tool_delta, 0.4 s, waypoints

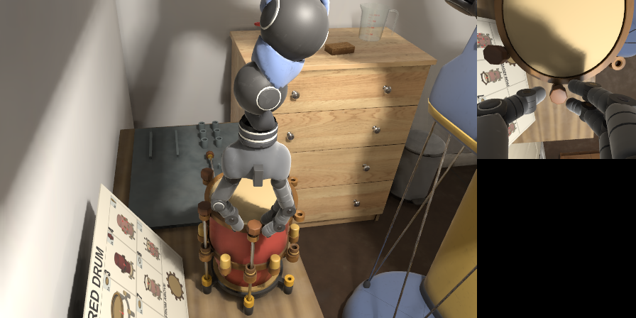R 40 506 515, 1 100 0, 100 -1 3, 32, tips 0 -28 176, 15 27 178, -15 26 177. Base. Camera 782, 2 58 81, 100 -3 0

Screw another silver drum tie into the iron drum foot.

R497501501500500402500t500500500i500500500m500500500 B500500499
